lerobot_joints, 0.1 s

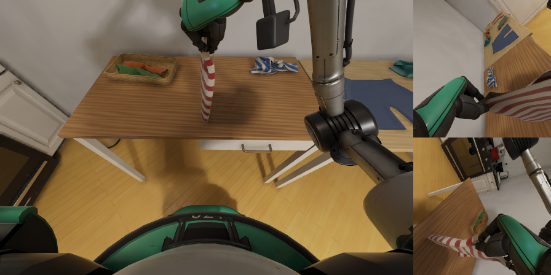R joints 65 16 -33 121 53 -102 -26, 449 0 1154, 55 -8 -83, 11 99 -1, 0, tips 15 38 126, 16 52 126, 7 45 63, -10 43 56, -22 42 51. L joints 114 23 -87 65 111 -59 -35, 631 3 1191, 31 -4 -95, -30 95 -13, 0, tips 16 -38 126, 17 -54 126, 6 -45 63, -10 -43 56, -22 -42 51. Torso joints 267. Base. Head 0 52. Camera 117 0 1307, 53 0 -85, 0 -100 0
{"right_j1.pos": 65.3, "right_j2.pos": 15.6, "right_j3.pos": -32.9, "right_j4.pos": 120.9, "right_j5.pos": 53.4, "right_j6.pos": -101.8, "right_j7.pos": -26.4, "right_grip.pos": 0, "right_thumb_x.pos": 15.0, "right_thumb_y.pos": 37.8, "right_thumb_z.pos": 125.6, "right_index_x.pos": 16.4, "right_index_y.pos": 52.3, "right_index_z.pos": 125.8, "right_middle_x.pos": 6.5, "right_middle_y.pos": 45.0, "right_middle_z.pos": 62.7, "right_ring_x.pos": -9.9, "right_ring_y.pos": 42.7, "right_ring_z.pos": 55.9, "right_little_x.pos": -21.7, "right_little_y.pos": 41.7, "right_little_z.pos": 50.8, "left_j1.pos": 113.6, "left_j2.pos": 23.3, "left_j3.pos": -87.3, "left_j4.pos": 64.8, "left_j5.pos": 110.6, "left_j6.pos": -59.4, "left_j7.pos": -35.1, "left_grip.pos": 0, "left_thumb_x.pos": 16.1, "left_thumb_y.pos": -38.1, "left_thumb_z.pos": 125.6, "left_index_x.pos": 16.5, "left_index_y.pos": -53.7, "left_index_z.pos": 126.3, "left_middle_x.pos": 6.1, "left_middle_y.pos": -44.7, "left_middle_z.pos": 62.9, "left_ring_x.pos": -10.2, "left_ring_y.pos": -43.2, "left_ring_z.pos": 55.9, "left_little_x.pos": -21.9, "left_little_y.pos": -41.7, "left_little_z.pos": 50.9, "t1.pos": 267.1, "forward.pos": 0.0, "left.pos": 0.0, "turn_left.pos": 0.0, "pan.pos": -0.1, "tilt.pos": 51.9}

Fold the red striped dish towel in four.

{"right_j1.pos": 69.0, "right_j2.pos": 17.4, "right_j3.pos": -32.7, "right_j4.pos": 117.9, "right_j5.pos": 61.9, "right_j6.pos": -101.2, "right_j7.pos": -25.6, "right_grip.pos": 0, "right_thumb_x.pos": 16.8, "right_thumb_y.pos": 60.5, "right_thumb_z.pos": 116.8, "right_index_x.pos": 20.2, "right_index_y.pos": 32.0, "right_index_z.pos": 117.6, "right_middle_x.pos": 6.6, "right_middle_y.pos": 45.0, "right_middle_z.pos": 62.6, "right_ring_x.pos": -10.1, "right_ring_y.pos": 43.0, "right_ring_z.pos": 55.8, "right_little_x.pos": -21.1, "right_little_y.pos": 41.5, "right_little_z.pos": 50.9, "left_j1.pos": 112.3, "left_j2.pos": 19.6, "left_j3.pos": -85.4, "left_j4.pos": 58.2, "left_j5.pos": 113.6, "left_j6.pos": -65.0, "left_j7.pos": -46.9, "left_grip.pos": 0, "left_thumb_x.pos": 16.6, "left_thumb_y.pos": -60.6, "left_thumb_z.pos": 117.0, "left_index_x.pos": 20.2, "left_index_y.pos": -31.7, "left_index_z.pos": 117.2, "left_middle_x.pos": 6.1, "left_middle_y.pos": -44.5, "left_middle_z.pos": 63.1, "left_ring_x.pos": -10.7, "left_ring_y.pos": -43.7, "left_ring_z.pos": 55.4, "left_little_x.pos": -21.4, "left_little_y.pos": -41.5, "left_little_z.pos": 51.1, "t1.pos": 267.6, "forward.pos": -0.1, "left.pos": 0.0, "turn_left.pos": 0.0, "pan.pos": 0.0, "tilt.pos": 51.9}
